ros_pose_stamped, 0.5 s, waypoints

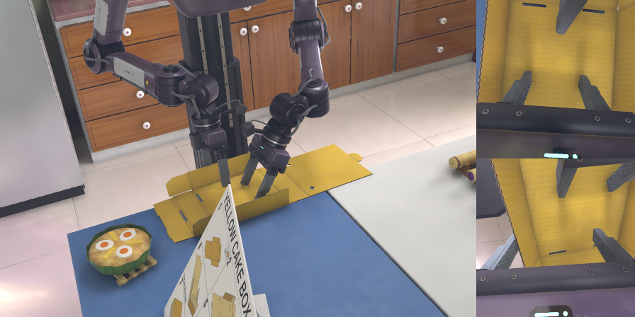R 323 -150 810, 17 0 -98, 98 3 17, 110. L 382 -83 778, 2 -51 -86, -100 -3 0, 70. Base. Camera 1396 -458 1534, -81 28 -53, 38 92 -9
right_pose: {position: {x: 0.3231, y: -0.1498, z: 0.8105}, orientation: {x: 0.694, y: 0.715, z: 0.060, w: 0.063}}
right_gripper: {position: 0.1100}
left_pose: {position: {x: 0.3820, y: -0.0825, z: 0.7780}, orientation: {x: 0.693, y: -0.671, z: 0.190, w: 0.182}}
left_gripper: {position: 0.0699}
base: {forward: 0.0000, left: 0.0000, turn_left: 0.000}

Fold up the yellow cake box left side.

right_pose: {position: {x: 0.3453, y: -0.1492, z: 0.8093}, orientation: {x: 0.697, y: 0.717, z: -0.001, w: 0.003}}
left_pose: {position: {x: 0.3792, y: -0.0814, z: 0.7717}, orientation: {x: 0.693, y: -0.673, z: 0.180, w: 0.185}}
left_gripper: {position: 0.0698}
base: {forward: -0.0001, left: -0.0001, turn_left: 0.000}
